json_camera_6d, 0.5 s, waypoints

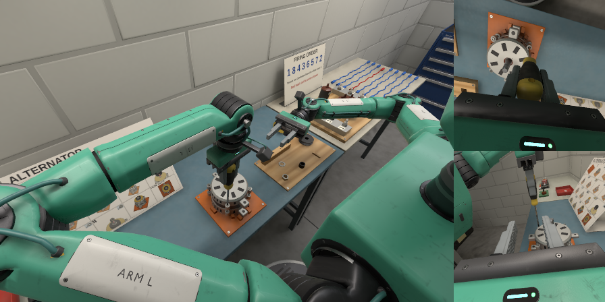R 162 -38 690, -67 56 -48, -74 -48 47, 42. L 5 68 582, -2 70 71, -72 48 -50, 31. Base. Camera 700, 1 -70 -71
{"right": {"position": [0.162, -0.038, 0.690], "rotation": [-0.031, -0.676, -0.736, -0.738, -0.481, 0.473], "gripper": 0.042}, "left": {"position": [0.005, 0.068, 0.582], "rotation": [0.690, 0.526, -0.498, -0.724, 0.480, -0.495], "gripper": 0.031}, "base": [0.000, 0.000, 0.000]}

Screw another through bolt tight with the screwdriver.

{"right": {"position": [0.161, -0.038, 0.691], "rotation": [-0.030, -0.676, -0.736, -0.738, -0.482, 0.473], "gripper": 0.042}, "left": {"position": [0.004, 0.065, 0.580], "rotation": [-0.065, 0.711, -0.701, -0.998, -0.055, 0.037], "gripper": 0.000}, "base": [0.000, 0.000, 0.000]}
